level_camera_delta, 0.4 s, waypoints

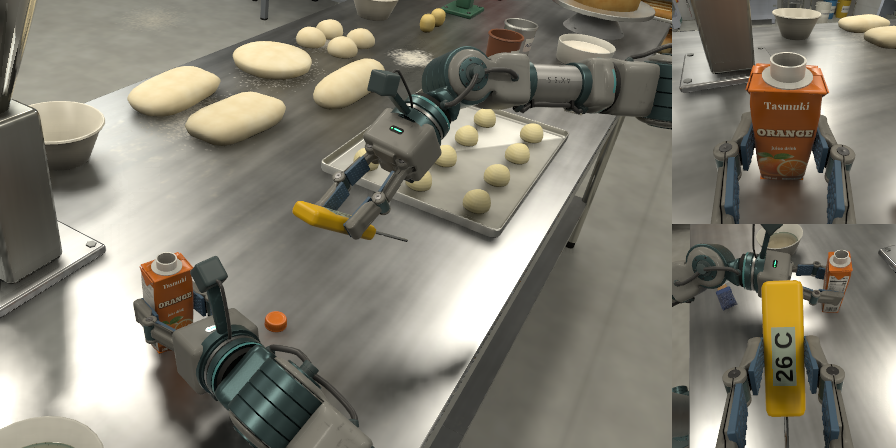R 51 404 607, -58 54 -62, -70 6 71, 35. L -132 503 547, -60 21 77, 79 0 61, 46. Camera 558, 6 57 82, 99 -11 0

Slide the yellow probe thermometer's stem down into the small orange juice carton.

R425427478461493537489 L500500500500500500492
